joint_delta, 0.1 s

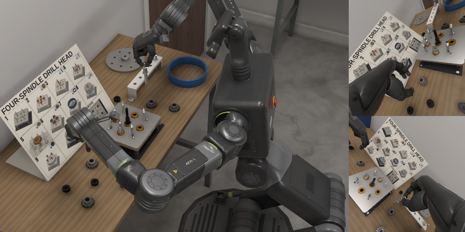R joints 150 33 -99 119 -80 80 -101, 404 -62 254, 0 0 -100, 99 11 0, 0, tips 15 37 124, 16 57 125, 7 45 63, -10 42 56, -22 42 51. L joints 118 63 -95 98 113 -66 -22, 518 260 142, 0 0 -100, -57 82 0, 34, tips 15 -22 124, 24 -71 125, 6 -71 125, -10 -40 66, -21 -39 60. Torso joints 179. Camera -45 1357 1391, 17 -71 -68, -97 -23 0

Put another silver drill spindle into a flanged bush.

R502412505460509491547500t502511497i502490496m500500500r500500500l501499501 L499500500500500501499501t500500500i500500500m500500500r500500500l500500500
